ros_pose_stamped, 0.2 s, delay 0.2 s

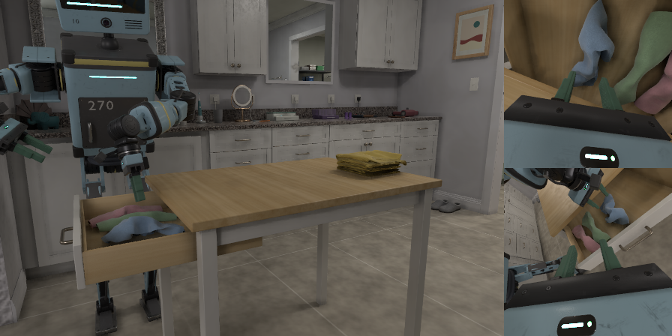R 510 -239 890, 10 83 -55, 88 -33 -34, 43. L 621 -3 755, 27 11 -96, -96 1 -27, 44. Base. Camera 1630 -150 1017, -87 45 -18, 46 89 -1
right_pose: {position: {x: 0.5099, y: -0.2394, z: 0.8900}, orientation: {x: -0.765, y: -0.437, z: -0.280, w: 0.381}}
right_gripper: {position: 0.0428}
left_pose: {position: {x: 0.6206, y: -0.0031, z: 0.7555}, orientation: {x: -0.702, y: 0.696, z: -0.060, w: 0.136}}
left_gripper: {position: 0.0444}
base: {forward: 0.0000, left: 0.0000, turn_left: 0.000}

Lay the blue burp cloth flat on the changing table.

right_pose: {position: {x: 0.5099, y: -0.2390, z: 0.8902}, orientation: {x: -0.765, y: -0.438, z: -0.280, w: 0.381}}
right_gripper: {position: 0.0423}
left_pose: {position: {x: 0.6252, y: -0.0022, z: 0.7258}, orientation: {x: -0.702, y: 0.697, z: -0.073, w: 0.130}}
base: {forward: 0.0000, left: 0.0002, turn_left: 0.000}
